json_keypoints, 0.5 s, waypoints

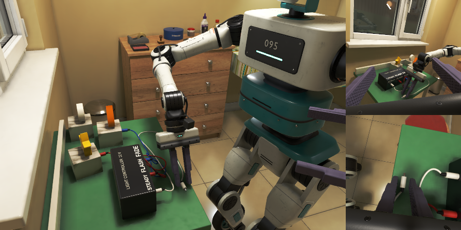R 429 2 764, 7 42 -91, 99 -17 0, 26. L 335 292 1081, 53 -85 -7, -79 -52 34, 128. Base. Camera 769 523 1366, -43 -75 -50, -87 49 2
{"right": {"points": [420.8, -48.4, 872.8, 406.5, 5.5, 764.1, 451.8, -2.1, 764.1]}, "left": {"points": [272.0, 393.8, 1089.0, 276.9, 253.9, 1105.9, 393.2, 330.1, 1055.3]}, "base": [0.0, 0.0, 0.000]}

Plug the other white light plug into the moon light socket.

{"right": {"points": [420.5, -48.5, 864.8, 419.3, 3.3, 756.1, 439.0, 0.0, 756.1]}, "left": {"points": [271.9, 393.5, 1089.2, 276.7, 253.6, 1106.1, 393.1, 329.8, 1055.5]}, "base": [-0.5, 0.1, 0.000]}
